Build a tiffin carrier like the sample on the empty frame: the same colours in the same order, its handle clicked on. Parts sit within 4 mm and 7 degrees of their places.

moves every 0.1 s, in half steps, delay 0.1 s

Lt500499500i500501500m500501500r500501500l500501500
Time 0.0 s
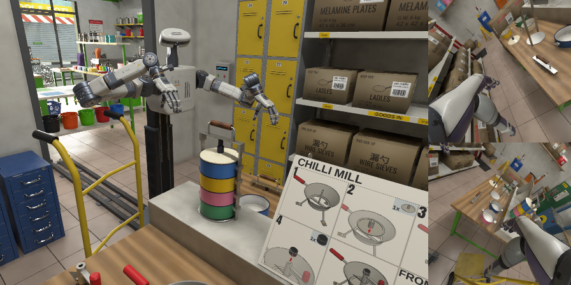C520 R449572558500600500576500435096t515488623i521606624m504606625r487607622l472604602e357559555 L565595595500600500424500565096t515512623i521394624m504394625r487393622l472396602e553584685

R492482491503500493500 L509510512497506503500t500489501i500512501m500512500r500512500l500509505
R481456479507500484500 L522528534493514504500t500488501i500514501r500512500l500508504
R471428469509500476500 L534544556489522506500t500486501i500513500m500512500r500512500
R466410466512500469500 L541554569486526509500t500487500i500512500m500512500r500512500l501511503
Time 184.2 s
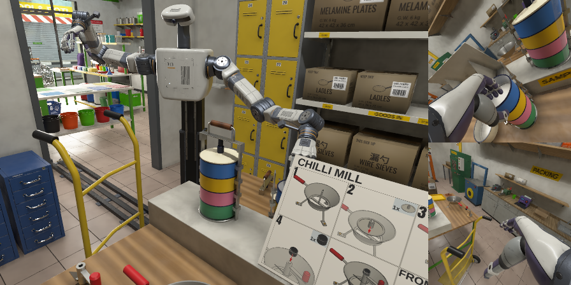C520 R344514580531591472474480406096t515488623i521606624m504606625r487607622l472604602e326521685 L571605462490597479539524589038t515480624i521427625m504426625r487426622l472424609e561576569

L527506588
L522538595502498500500
L516560593502494500500
L511574588504492499500
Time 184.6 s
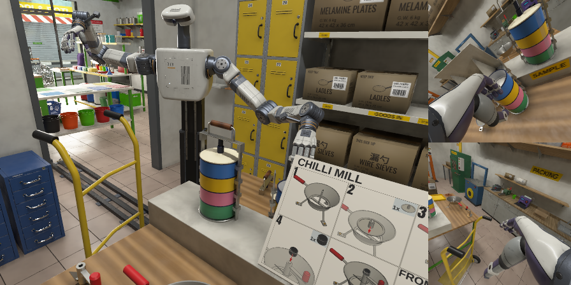C520 R345514580531591472474480406096t515488623i521606624m504606625r487607622l472604602e326521685 L576607480490597479538523589039t515480624i521427625m504426625r487426622l472424609e568585588

L508580586508488498500
L509580582508486498500
L509582580508486498500
L509584578507484496500e477540574
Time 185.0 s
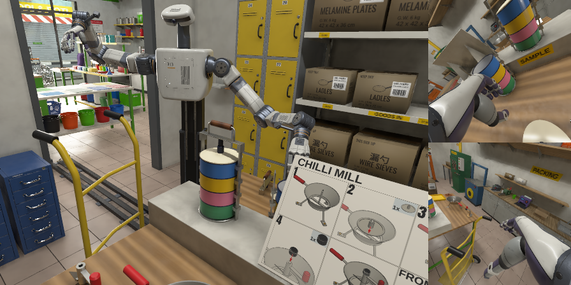C520 R345514580531591472474480406096t515488623i521606624m504606625r487607622l472604602e326521685 L578623498493598482530519593039t515480624i521427625m504426625r487426622l472424609e567594606

L507582572509484496500e473536567
L505572560509484496500
L504556546507486496500
L503532526
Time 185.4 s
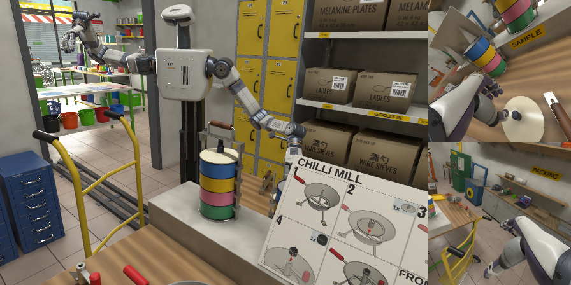C520 R345514580531591472474480406096t515488623i521606624m504606625r487607622l472604602e326521685 L580638511497599487521513597039t515480624i521427625m504426625r487426622l472424609e563599616

hold
hold
hold
hold
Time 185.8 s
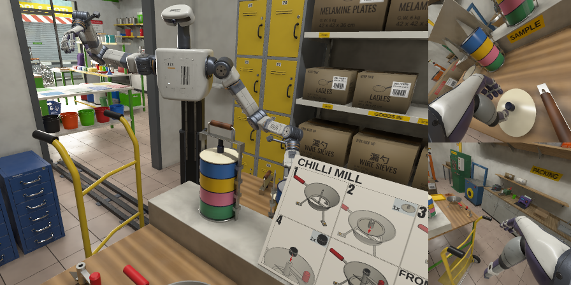C520 R345514580531591472474480406096t515488623i521606624m504606625r487607622l472604602e326521685 L581642514498599489518512598039t515480624i521427625m504426625r487426622l472424609e561600619

L498522500
L498544500
L498556500
L500550498
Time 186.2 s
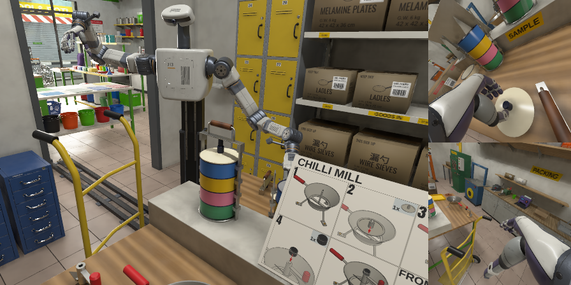C520 R345514580531591472474480406096t515488623i521606624m504606625r487607622l472604602e326521685 L580647514498599489518511598039t515480624i521427625m504426625r487426622l472424609e560601619

L500532500
L500512500
hold
hold
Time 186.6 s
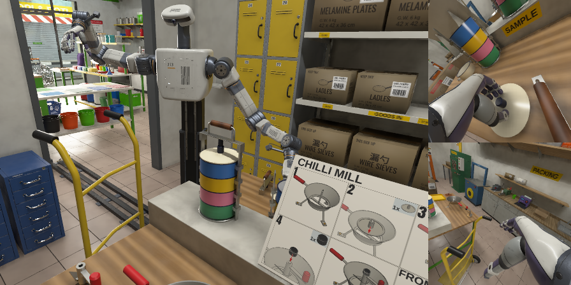C520 R345514580531591472474480406096t515488623i521606624m504606625r487607622l472604602e326521685 L580653514498599489518511598038t515480624i521427625m504426625r487426622l472424609e559602618

Lt500500501
hold
Lt500496500i500505500m500504500r500505500l500505500
Lt500495500
Lt500494500i500505500m500504500r500506500l500505500
Lt500495500i500505500m500504500r500506500l500505500
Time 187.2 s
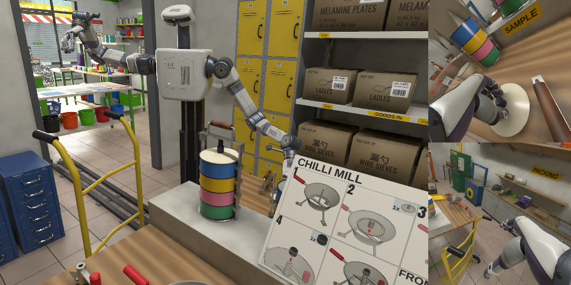C520 R345514580531591472474480406096t515488623i521606624m504606625r487607622l472604602e326521685 L580653514498599489518511598032t515477625i521431625m504430625r487431622l472429609e559602618

Lt500495500i500505500m500504500r500506500l500505500
Lt500494500i500505500m500504500r500506500l501505500
Lt500494500i500505500m500504500r500506500l501505500
Lt500494499i500505500m500504500r500506500l500505500
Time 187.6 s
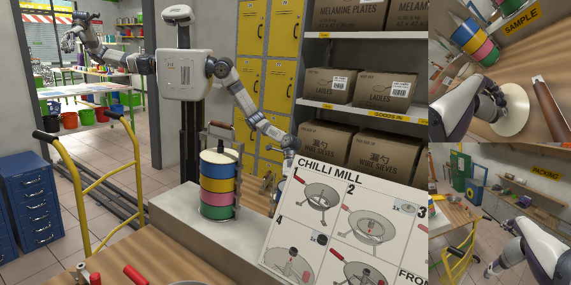C520 R345514580531591472474480406096t515488623i521606624m504606625r487607622l472604602e326521685 L580653514498599489518511598021t515472625i521437625m504435625r487438622l472435609e559602618

Lt500494499i500505500m500504500r500506500l500505500
Lt500498499i500500499m500504500r500506500l500505500
Lt500497499i500503499m499500500r500501500
Lt501491497i500506498m500500499
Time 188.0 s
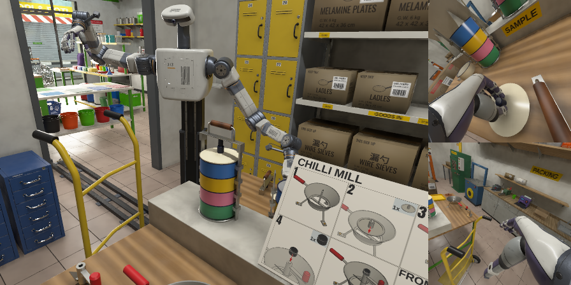C520 R345514580531591472474480406096t515488623i521606624m504606625r487607622l472604602e326521685 L580653514498599489518511598017t515470625i521439626m504438625r487446622l472441609e559602618

Lt501486496i499509498m500502499
Lt501484496m500503499
Lt501488497
Lt501487496i500509497
L500494500m501504498
L500482500t501491498i500507498m501503499
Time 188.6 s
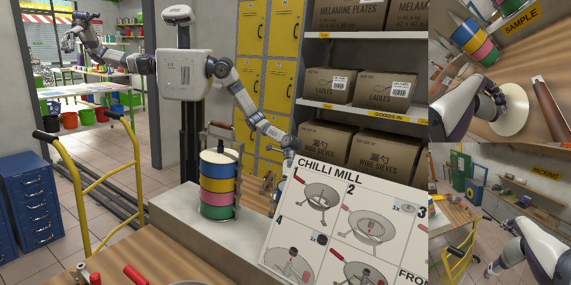C520 R345514580531591472474480406096t515488623i521606624m504606625r487607622l472604602e326521685 L580653514498599489518511598014t515468624i522440626m504437625r487444622l472442609e559602618

L502466498
L502454498m500503499
L500440498t501490497
L500426498t502488496i499507497
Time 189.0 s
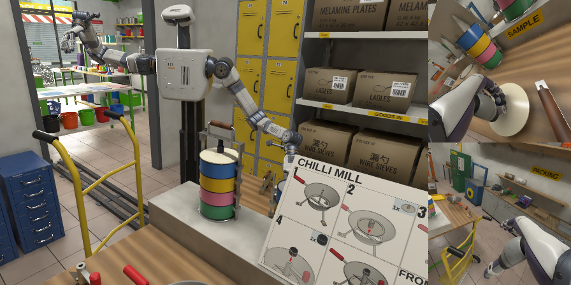C520 R345514580531591472474480406096t515488623i521606624m504606625r487607622l472604602e326521685 L580644514498599489518511598015t515469624i522440626m504437625r487444622l472442609e561600619

L498414490t502487496i499508497m500504498
L495404478t502486496i499509497
L495398468
L494396464e525472456
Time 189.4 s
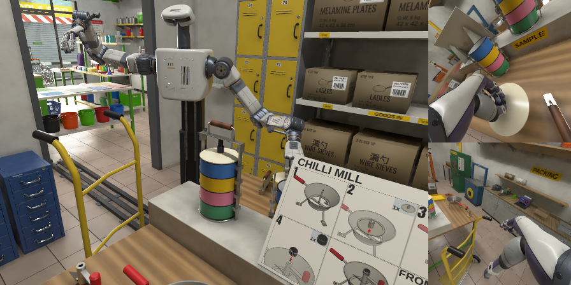C520 R345514580531591472474480406096t515488623i521606624m504606625r487607622l472604602e326521685 L580625510498599489518512598014t515468624i521440626m504437625r487444622l472442609e567596616

L494400460t501487496
L492400455
L491404447
L489410439
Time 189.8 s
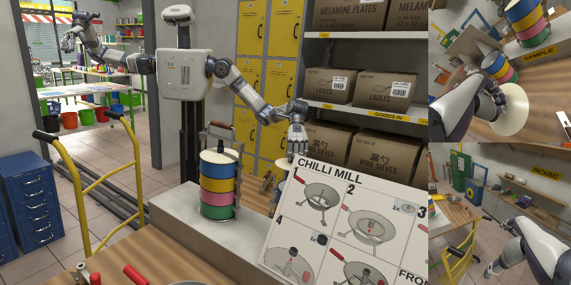C520 R345514580531591472474480406096t515488623i521606624m504606625r487607622l472604602e326521685 L578604501498599489518511598014t515468624i521440626m504437625r487444622l472442609e572588604

L488416433
L486418427
L486426423
L486438417
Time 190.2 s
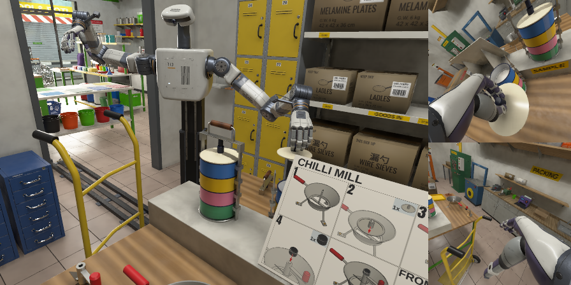C520 R345514580531591472474480406096t515488623i521606624m504606625r487607622l472604602e326521685 L575588486498599489518511598014t515468624i521440626m504437625r487444622l472442609e574577588

L486458415
L485478413
L483492412
L483500412
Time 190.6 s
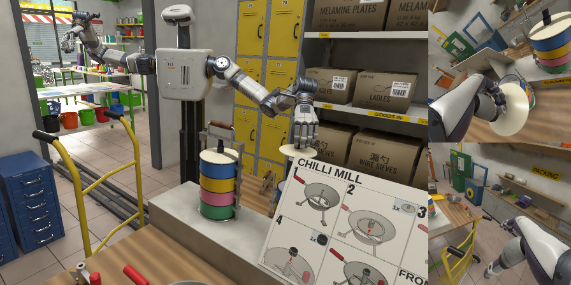C520 R345514580531591472474480406096t515488623i521606624m504606625r487607622l472604602e326521685 L572582468498599490518511598014t515468624i521440626m504437625r487444622l472442609e568568571

L483504412
L483506412
L482506418
L485504428
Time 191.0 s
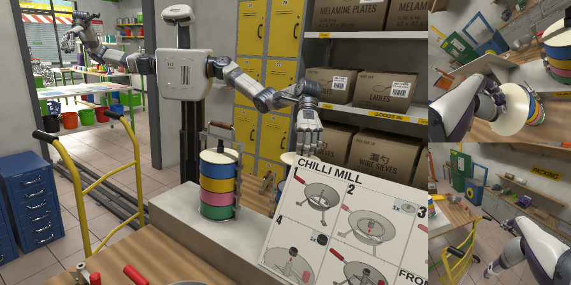C520 R345514580531591472474480406096t515488623i521606624m504606625r487607622l472604602e326521685 L569583451498599489518511598014t515468624i521440626m504437625r487444622l472442609e556558555

L487502450
L493502475
hold
hold
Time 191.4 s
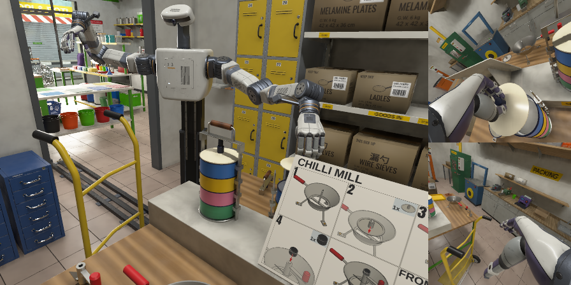C520 R344514580531591472474480406096t515488623i521606624m504606625r487607622l472604602e326521685 L568583444498599489518511598014t515468624i521440626m504437625r487444622l472442609e550550549

hold
L496516501502500500500
L494530501
L496540501
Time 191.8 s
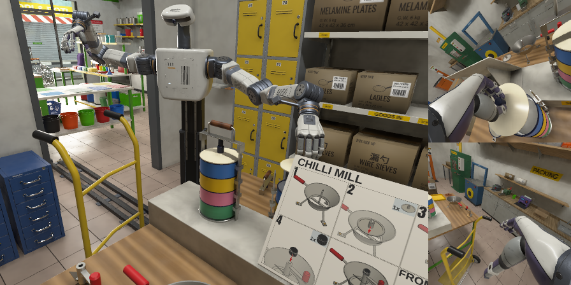C520 R345514580531591472474480406096t515488623i521606624m504606625r487607622l472604602e326521685 L567586444498599490518510598014t515468624i521440626m504437625r487444622l472442609e550551549

L500540500t502488496m501505498
L500546500
L500554500
L498548500
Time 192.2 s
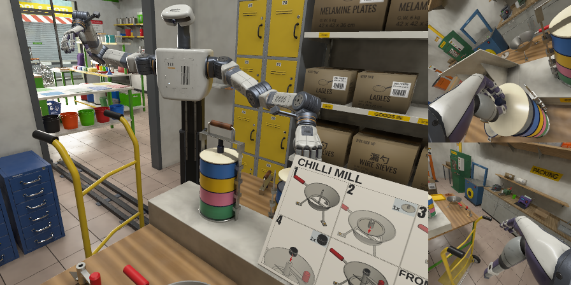C520 R345514580531591472474480406096t515488623i521606624m504606625r487607622l472604602e326521685 L567596444498599490518510598014t515468624i521440626m504437625r487444622l472442609e549554549

L498536500
L500528500
L500522500
L500510500
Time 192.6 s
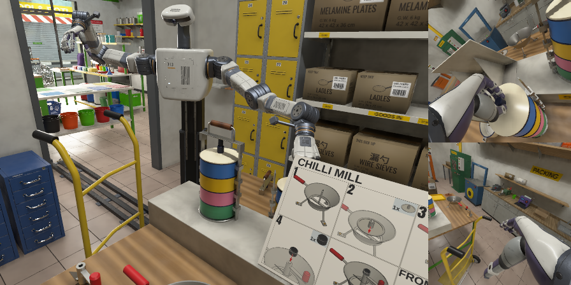C520 R345514580531591472474480406096t515488623i521606624m504606625r487607622l472604602e326521685 L567602444498599490518510598014t515468624i521440626m504437625r487444622l472442609e548555549

hold
L500500502502500500500
hold
L500500500
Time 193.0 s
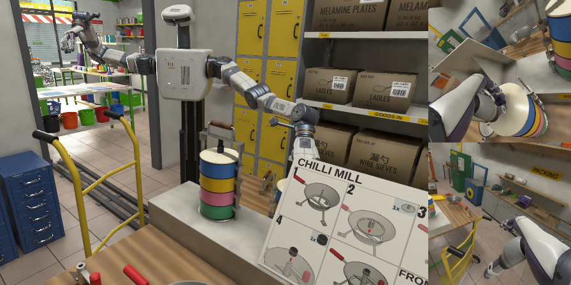C520 R345514580531591472474480406096t515488623i521606624m504606625r487607622l472604602e326521685 L567603444498600490518510598014t515468624i521440626m504437625r487444622l472442609e548555549

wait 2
Lt501494499i499504499m500503499
Lt500499500i500500501m500500501
Lt500502500i500498500m500498500r500498500l500498500
Lt500504500i500496500m500496500r500495500l500495500
Lt500510499i500487499m500491499r500484500l500485500
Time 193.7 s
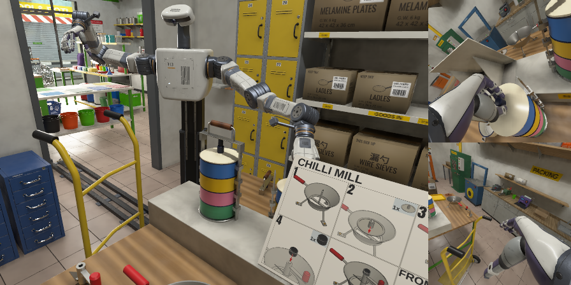C520 R345514580531591472474480406096t515488623i521606624m504606625r487607622l472604602e326521685 L567603444498600491518510598019t515470624i521438626m504435625r487442622l472440609e548554549

Lt500513500i500484499m500487500r500481500l500485501
Lt500510500i500489499m500491500l500488500
Ll500492499
Lt500501500
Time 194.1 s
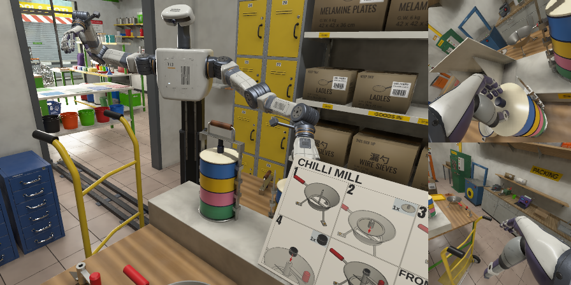C520 R345514580531591472474480406096t515488623i521606624m504606625r487607622l472604602e326521685 L567603444498600491518510598044t515483624i521424625m504424625r487423622l472424609e548554549

hold
L500484500
L500456500
L503434505
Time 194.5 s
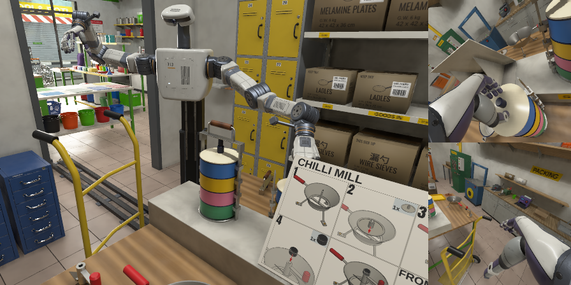C520 R345514580531591472474480406096t515488623i521606624m504606625r487607622l472604602e326521685 L567599444498600491518510598044t515483624i521424625m504423625r487423622l472421609e548554549

L504428518
L506440538500498502500
L508458564500496502500
L506476576500488500500
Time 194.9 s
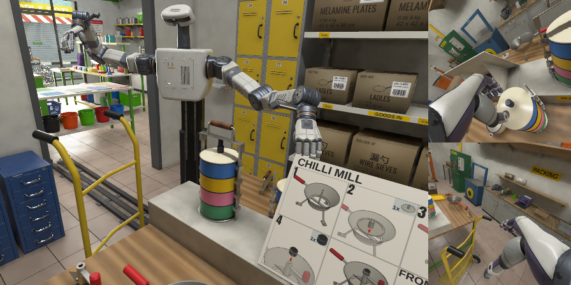C520 R344514580531591472474480406096t515488623i521606624m504606625r487607622l472604602e326521685 L568588449498600490517510598044t515483624i521424625m504423625r487423622l472421609e553557553

L500486578500476500500
L496492575500466502500
L493496573500462502500
L492504575500462502500
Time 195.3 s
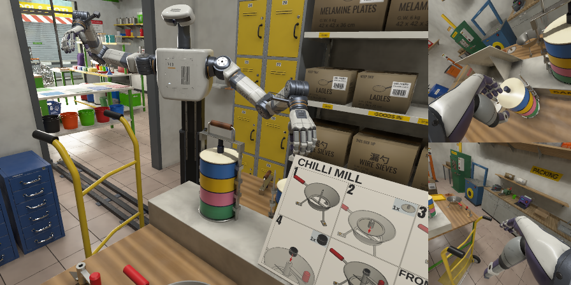C520 R345514580531591472474480406096t515488623i521606624m504606625r487607622l472604602e326521685 L568584467501599489495511599044t515483624i521424625m504423625r487423622l472421609e566572571

L492514579502462502500
L493526583502462502500
L494534585502462500500
L492544588500462500500
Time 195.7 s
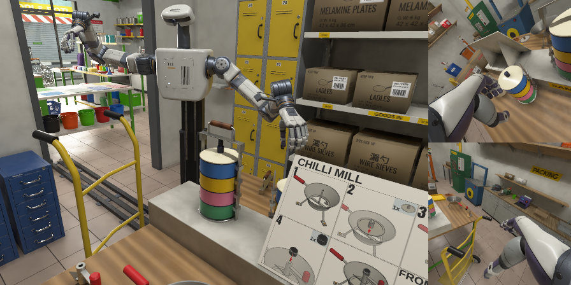C520 R345514580531591472474480406096t515488623i521606624m504606625r487607622l472604602e326521685 L567589484503599490469510595044t515483624i521424625m504423625r487423622l472421609e570580585

L493552590500462502500
L493560591502462502500
L493560590502462500500
L494566585502462500500
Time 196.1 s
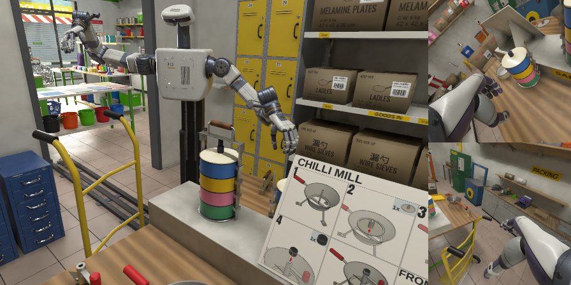C520 R345514580531591472474480406096t515488623i521606624m504606625r487607622l472604602e326521685 L565599503505599491445511583044t515483624i521424625m504423625r487423622l472421609e569590600

L493572583502462502500
L495578581502462502500
L494584577502462500500
L495584571502464500500
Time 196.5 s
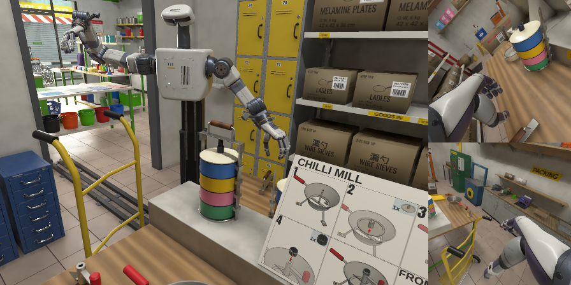C520 R345514580531591472474480406096t515488623i521606624m504606625r487607622l472604602e326521685 L564615519507599492425510565044t515483624i521424625m504423625r487423622l472421609e562599615

L494586569502466500500
L495578560502470500500
L494566548500474500500
L497544531500482500500
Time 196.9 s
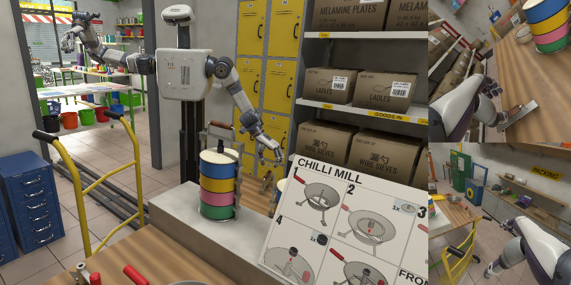C520 R345514580531591472474480406096t515488623i521606624m504606625r487607622l472604602e326521685 L563630532508599494413510547044t515483624i521424625m504423625r487423622l472421609e554605626

L499522515
hold
L500500500
hold
L500502500
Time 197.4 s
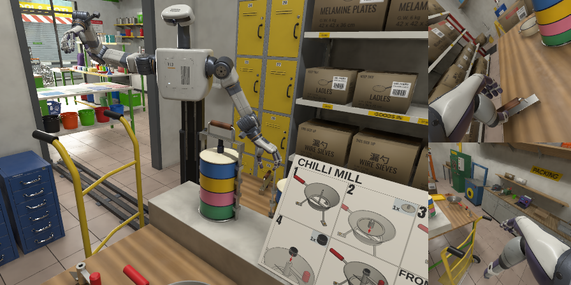C520 R345514580531591472474480406096t515488623i521606624m504606625r487607622l472604602e326521685 L563633534509600495411510544044t515483624i521424625m504423625r487423622l472421609e552606628

L500518500e502498502
L500536500e499500506
L500546500e493502508
L500546500
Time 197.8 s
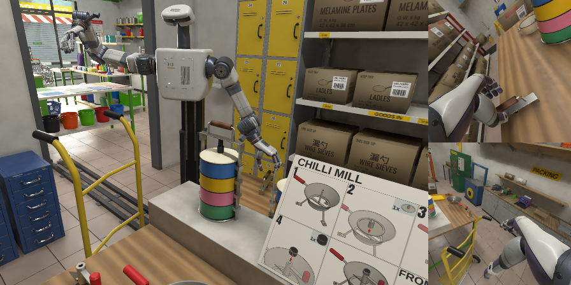C520 R345514580531591472474480406096t515488623i521606624m504606625r487607622l472604602e326521685 L563639534509600495411510545044t515483624i521424625m504423625r487423622l472421609e552606629

L500528500
hold
hold
hold
Lt500495500i500504500m500505500r500506500l500507500
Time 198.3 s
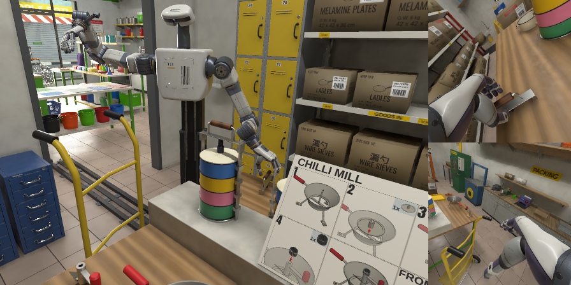C520 R345514580531591472474480406096t515488623i521606624m504606625r487607622l472604602e326521685 L563643534509599495411510545044t515483624i521424625m504423625r487423622l472421609e551606629

hold
Li500504500m500505500r500506500l500506500
Lt500496500i500504500m500505500r500506500l500506500
Lm500504500r500506500l500505500
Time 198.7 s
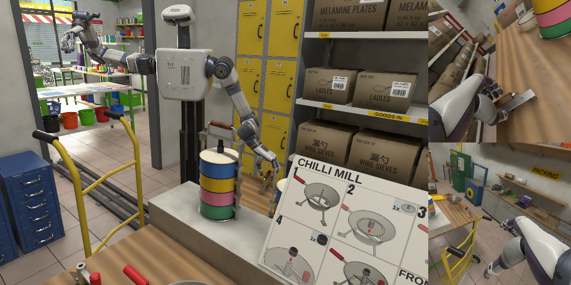C520 R345514580531591472474480406096t515488623i521606624m504606625r487607622l472604602e326521685 L563643534509600495411510545033t515477624i521429625m504430625r487431622l472429609e551606630

Lt500497500i500503500m500505500r500506500l500505500
Lt500497500i500503500m500505500r500506500l500505500
Lt500496500i500503500m500505500r500506500l500505500
Lt500496500i500503500m500505500r500506500l501505500
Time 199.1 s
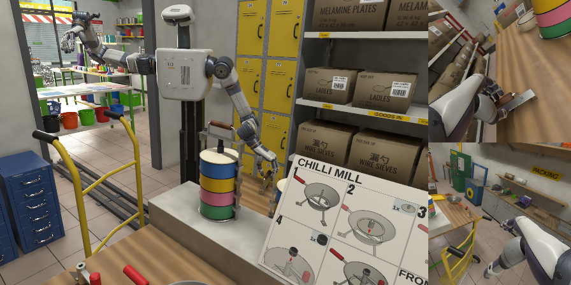C520 R345514580531591472474480406096t515488623i521606624m504606625r487607622l472604602e326521685 L563643534509600495411510545024t515473624i521433625m504436625r487438622l472436609e551606630

Lt500496500i500503500m500505500r500506499l501505500
Lt500496500i500503500m500505500r500506499l500505500
Lt500501500i500503500m500505500r500501500l500504500
Li500503500m500505500l500504500
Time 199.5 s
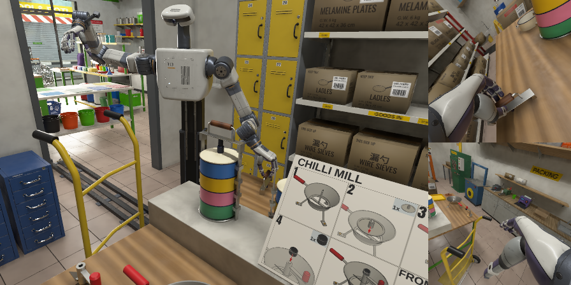C520 R345514580531591472474480406096t515488623i521606624m504606625r487607622l472604602e326521685 L563643534509599495411510545018t515472625i521436625m504442625r487443622l472442609e551606629

Li500503501m499500500l500504500
Lt500498500i500499501m500501500r500501499
Lt501489498i500502499m500502499r500502499l500498500
Lt501481495i499506497m500506498r501503499
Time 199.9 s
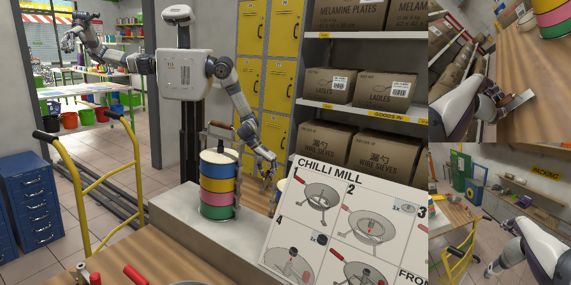C520 R345514580531591472474480406096t515488623i521606624m504606625r487607622l472604602e326521685 L563643534509600495411510545018t515473625i521438626m504442626r487443622l472446609e551606629

Lt502476492i499510496m500508496r501503499
Lt502479493r501504498
Lt501479493i500509498m501510496l500501500
L498500500m501510496
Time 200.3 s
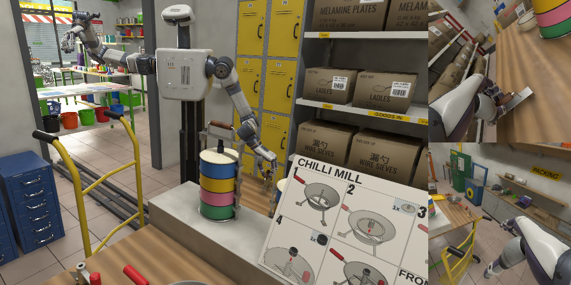C520 R345514580531591472474480406096t515488623i521606624m504606625r487607622l472604602e326521685 L563643534509599495411510545012t516469624i521440624m504443626r488444621l472443609e551606630

Li500508497r500503499
Lt501478492r500502499
L500488500
L500476500
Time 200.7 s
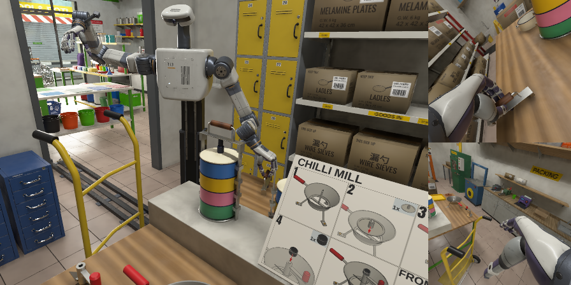C520 R345514580531591472474480406096t515488623i521606624m504606625r487607622l472604602e326521685 L563642534509600495411510545012t516469624i521440624m504443626r488444621l472444609e551606630

L502460500
L500448498
L499432496500502500500
L500420490502504500500e524488470
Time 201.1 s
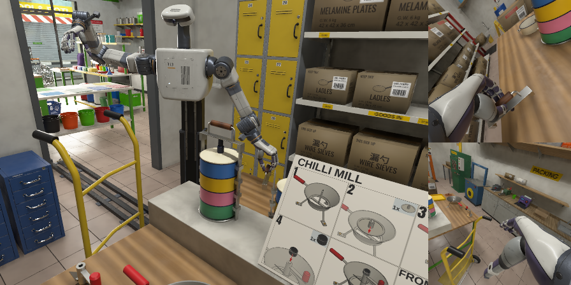C520 R345514580531591472474480406096t515488623i521606624m504606625r487607622l472604602e326521685 L563632534509599495411510545012t516468624i521440624m504443626r488444621l472444609e553606627

L503410477502516500500t499480493i500510497m501510495e536480459
L504406462500526500500e543474454
L504402452500534500500e546468447
L503404448500534500500e543464442
